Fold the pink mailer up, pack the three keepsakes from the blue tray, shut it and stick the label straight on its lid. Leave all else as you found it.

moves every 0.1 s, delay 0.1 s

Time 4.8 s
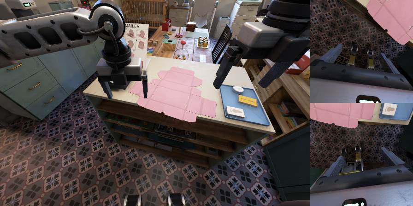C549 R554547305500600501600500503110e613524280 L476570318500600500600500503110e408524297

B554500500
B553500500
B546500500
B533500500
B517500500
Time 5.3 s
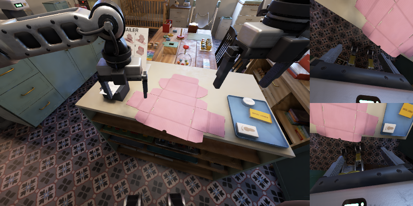C549 R554547305500600500600500503110e613524279 L476571318500600500600500503110e408524295

B504500494
B498500480
B498500462
R502500500 L502500501 B499500447
B500500438
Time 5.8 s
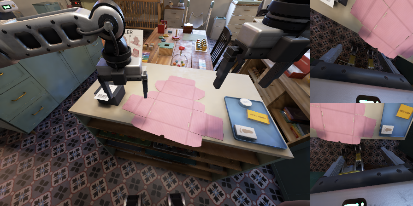C549 R554547305500600500600500503110e614524280 L476570318500600500600500503110e408524296

B501500435
B501500437
B501500445
B500500459
R499500500 B500500477
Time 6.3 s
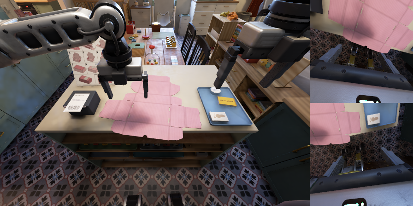C549 R554547304500600500600500503110e614524279 L477570318500600500600500503110e408524296

L499500500
L498500500
R499500501
hold
hold
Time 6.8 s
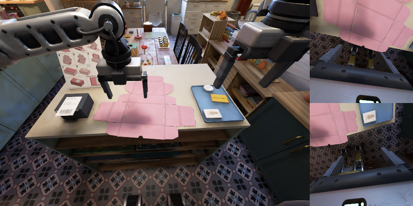C549 R554547305500600500600500503110e614524279 L476570318500600500600500503110e408524296

hold
L501500499
L503500497499499498500
L507500495497497495500e499498499
L510500492495495493500e497497498
L513499488494494491500e497499498
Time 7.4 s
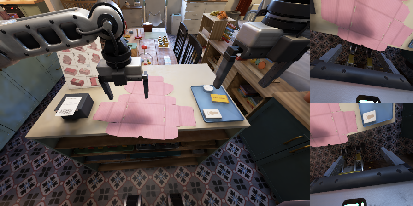C549 R554547305500600500600500503110e613524279 L478570317503600498600497504110e408524296

L517497485492492488500e493499496
L521494483489490486500e493499496
L525491481487487484500e494498496
L528487479485485483500e492498495
L529481479482482481500e492496494
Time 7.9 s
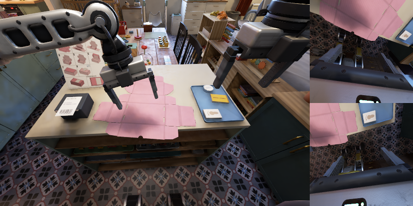C549 R554547305500600500600500503110e613524279 L488568308527595484595477523110e405523294

L531475481478479480500e490497493
L532469484475477479500e490499493
L531463489472474479500e489499492
L529457496469472479500e488497491
L525453504466470479500e488497490
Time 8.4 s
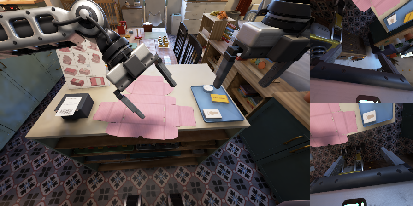C549 R554547305500600500600500503110e613524279 L504554299567568469565467569110e400522290

L520450514463468479500e489498490
L514451525460467480500e487498489
L506454535457466480500e488498489
L497460545454465480500e487499488
L487469552453464481500e488499488
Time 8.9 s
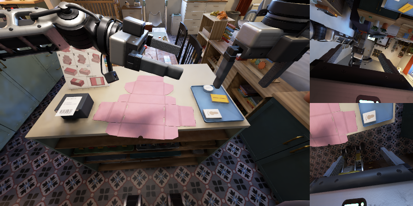C549 R554547305500600500600500503110e613524279 L513529309598520490507517598110e394520285

L476481558451464481500e489500488
L466492561447463479500
L456504561443462477500
L449516555443462476500
L444529545445462476500
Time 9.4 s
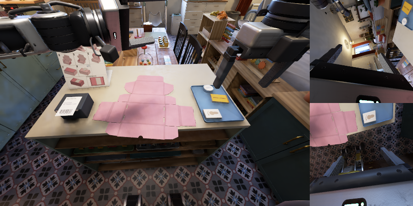C549 R554547305500600500600500503110e613524279 L499520339587502549479592533110e388519278

L441539533447462476500e490499487
L440546519449461477500e491498487
L441549506452461478500e491499487
L445552492455462481500e492500488
L449550481458463484500e493500489
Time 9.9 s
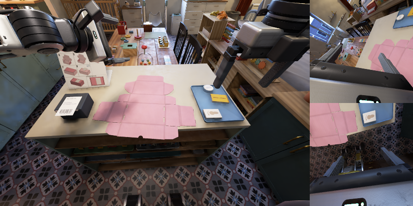C549 R554547305500600500600500503110e613524279 L469541354546540579532576443110e382519271

L455547471461464486500e494501490
L460542464464465489500e495500491
L466536460467468492500e496499492
L471529458470471494500e496499492
L476523458473475496500
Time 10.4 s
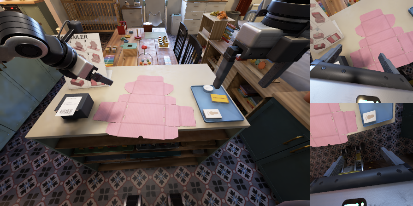C549 R554547305500600500600500503110e613524279 L445565338515582555584519449110e379519265

L480518459476478498500
L484513463479481500500
L488508468482484501500
L491505474486488501500
L493503480490491501500
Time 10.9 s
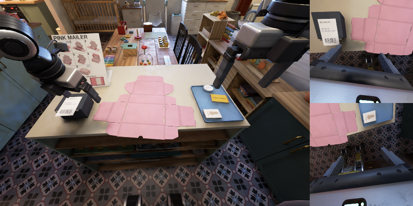C549 R554547305500600500600500503110e613524279 L435574317503598520598501482110e377520262

L495502486493494500500
L498501493496497500500
hold
L500500500
hold
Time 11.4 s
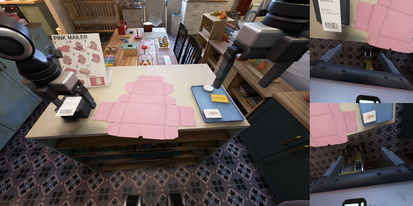C549 R554547305500600500600500503110e613524279 L433575311501600509600500492110e376520260

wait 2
R499501499
R496502498498501502500
R492503495496503504500
R487504493494505505500e498499502
R483505490492507506500e499497501
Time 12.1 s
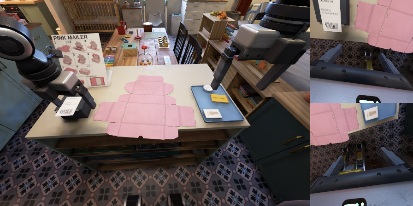C549 R552548303496600496600504500110e613525280 L433575311501600509600500492110e376520260

R480506486490508507500e499498501
R477506483487510509500e499501501
R473505480484513509500e498503503
R470503478481516509500e499501502
R467500475478518509500e499501502 L500500500
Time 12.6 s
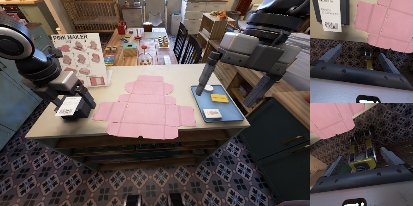C549 R539551295480595476596515478110e612524281 L433574311501600509600500492110e376520260

R465496474474521509500e498500502
R464492474469524507500e498499502
R463487476465526505500e498499502
R462482479461528502500e496501504
R461478485457530499500e498502503
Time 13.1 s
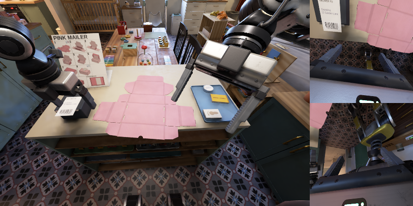C549 R520547281452569445576501435110e611524282 L433575311501600509600500492110e376520260

R461476493452531496500e498501503
R462475502448532493500e499502502
R463476513444533490500e497503503
R465482524440533487500e497502503
R468490536436532485500e497499503
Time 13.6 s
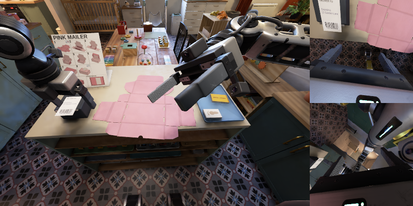C549 R500535282421520441528427438110e609525284 L433574311501600509600500492110e376520260

R472501546433532484500e497500503 Le501497500
R477514554431532483500e497502503
R484526557429533483500e498500502
R491535558431534483500
R498537554437534485500
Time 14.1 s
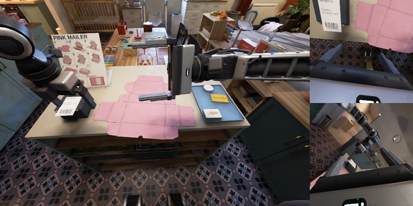C549 R488541308401500489494414551110e607525286 L433574311501600509600500492110e376519260

R505533547445533488500
R510527538454531489500
R514522529460530490500
R516521520464529490500
R520522513466528490500
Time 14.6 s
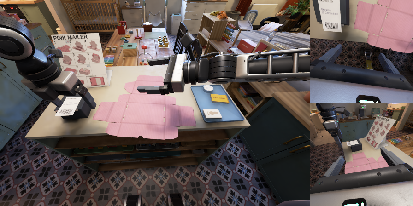C549 R492556329411531533530485594110e607522287 L433575311501600509600500492110e376519260

R523522506468526490500
R526522499469526490500
R527521492471525490500
R529521487473524489500
R530519483476523488500
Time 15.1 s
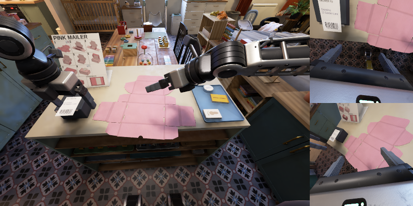C549 R505567328439568541571525566110e607518286 L433574311501600509600500492110e376519260

R530516480478522488500e500494499
R529512477480520488500e498497500
R529510477482518487500
R527507477484516487500
R525505477486515488500
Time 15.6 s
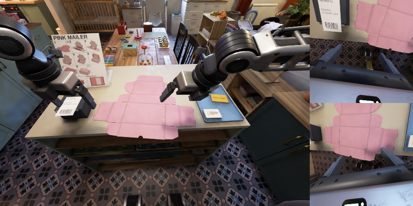C549 R521574317470591528594524524110e607515285 L433574311501600509600500492110e376519260

R524503478488513489500e498498500
R522501480490511489500e500499500
R519499483492510490500e499499501
R516498486493508492500e499497500
R513499488494506493500e500497500
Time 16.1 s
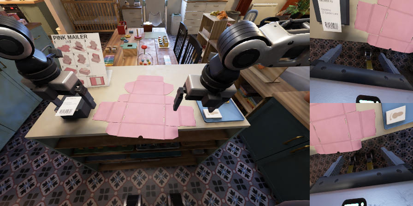C549 R532575306493599514600507499110e606513285 L433574311501600509600500492110e376519260

R510499491496505495500
R506499494498503496500
R504499497499502498500
hold
hold
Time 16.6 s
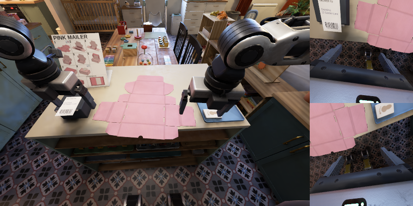C549 R536574303501600509600500492110e606512285 L433574311501600509600500492110e376519260

hold
R496516503499500500460 L504516502498500500460
R493532506497500500460 L507532505497500500460
R492539508497499500460 L509539507497500500460
R493537507497500501460 L508536507497499501460
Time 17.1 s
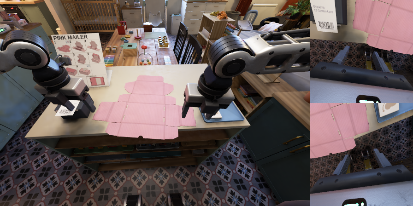C549 R534583304501600506600500492063e604515287 L435583312501600506600500492068e378521263

R494532505497500501460 L507531505497499501460
R496527505497500500466 L506527505497500500469
R497520504498500500500 L504520504497500500500
R497514503498500500500 L502513502498500500500
R498507501 L501506500499500500500
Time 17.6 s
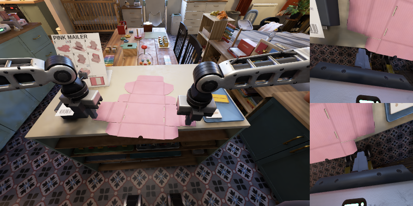C549 R532598307500600501600500492000e600524292 L438597315500600500600501492000e382525272

hold
L500500500
L500500500
hold
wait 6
R499522500e496508503 L500522499e501506504
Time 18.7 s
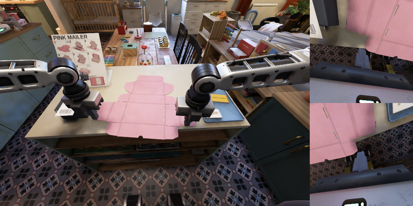C549 R532599307500600500600500492000e599525293 L438598315500600500600500492000e382526273

R499542500e493518506 L499543499e504514508
R498546500e492522506 L500546498e505515507
R498536500e494520504 L500535499
R499520499500499501500e495512502 L500519499
R500507500 L500507500
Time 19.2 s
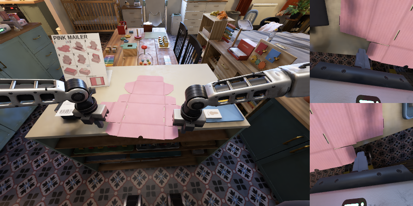C549 R531617307500600500600500492000e596533296 L438616314499600499600500492000e384532276

R500500500500500500500
R500500500
hold
R500501500 L501501500
R496506500 L504506499
R492511501 L507511499
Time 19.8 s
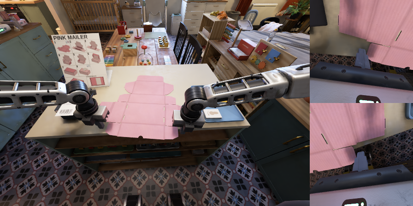C549 R531618307500600500600500493000e596534296 L438617314500600500600500492000e385532276

R491509502 L508509499
R492503501 L507503500
R495493501 L507496500
R496485501 L507490500
R494480501 L509483500
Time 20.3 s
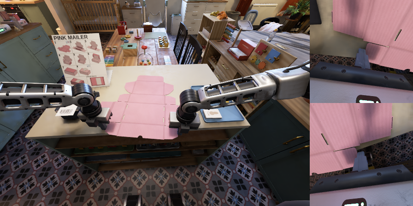C549 R528620308501600500600499492000e593536298 L440619314498600500600502493000e387534278

R491481500 L510480500
R488483501 L512482500
R489487501 L512486500
R499494500500499504500 L502495500500500496500
R511504498500499505500e519499489 L490504501499500494500
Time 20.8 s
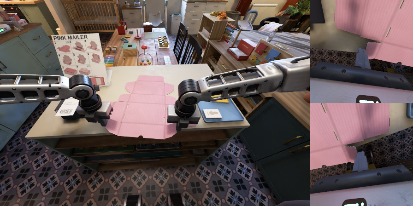C549 R525611308501600500600499492000e592532299 L443611314498600500600502493000e387531279

R517514498501500507500 L484515501499500493500
R514519499501500509500 L486521501500500491500
R504518499501500511500 L494519500500499489500e492508487
R495512500501500512500 L503512499499499488500e495503492
R489501500501500513500 L510501498499500487500e495502492
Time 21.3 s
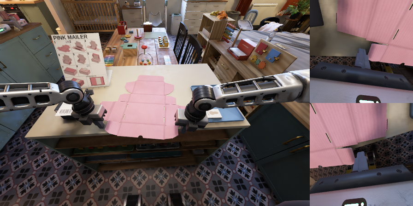C549 R530617307487599501599513493000e602535291 L438618314513599499599487493000e382534271

R486492501501500514500 L514492499499500486500
R485485501501500512500 L515484499500500488500
R483481501501500508500 L517481499500500493500
R478480502500500500500 L522481499500500500500
R475483503499500493500 L526484499500500506500
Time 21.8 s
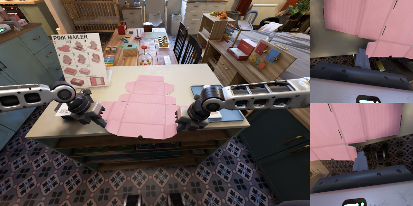C549 R524613308467594503594533493000e607536287 L444613314532595498594468494000e379534268

R473487503499500489500e460487531 L528489499501500510500
R472493502499500488500 L529495499501500512500
R472500501499500491500 L528502498500500510500
R473506501500500496500 L526507498500500505500
R477511501 L522511498
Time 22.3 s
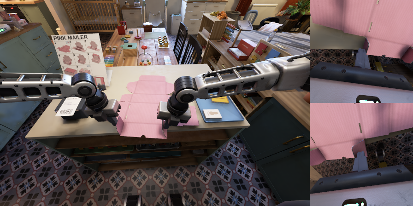C549 R510608309483599501598517492000e588532300 L458609313517599498598483493000e389531281

R482514501500500502500 L518513498500500498500
R487516501500499505500 L513515499500500494500
R490516501501499508500 L509516499500500492500
R494513501501500506500 L505514500
R497510501 L503510500500500498500
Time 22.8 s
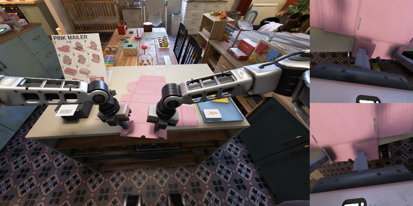C549 R501615310478598502597522493000e581538303 L467616312522598498597478493000e394536285

R498507501 L502506501
R501501500500500499500 L499500501500500501500e501495502
R512484498499500493500e501483502 L488482502500500507500
R525466498499500488500e505470501 L475464505500500512500
R533461506500500490500e516468496 L468460512501500510500
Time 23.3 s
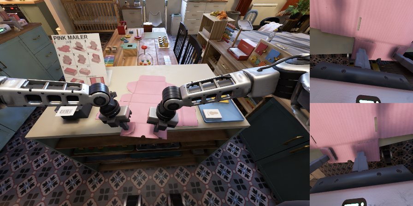C549 R502615309480598501598520493000e581538303 L466615312520598498598480493000e394535285

R537468517499500494500 L466469521500501506500
R537482531499500496500 L468483534500500504500
R534494540499500497500 L472494543500500503500
R530504545500500497500 L476504548500500503500
R527510546500500497500 L480511549500500503500
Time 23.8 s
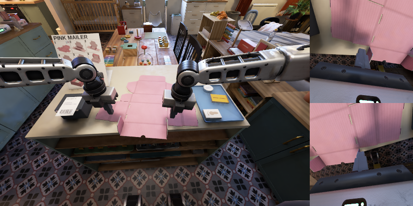C549 R520602321491600501599509493000e591528299 L450602326508600499599492493000e391528283

R523515546500500497500e493506504 L483516548500500503500e523508520
R520517545500500497500e487507507 L487518546501500503500e527510521
R515519542500500497500 L492520544501500503500e531513521
R510521538500500497500 L496522540501500503500
R506522534501500497500 L498522536501500503500
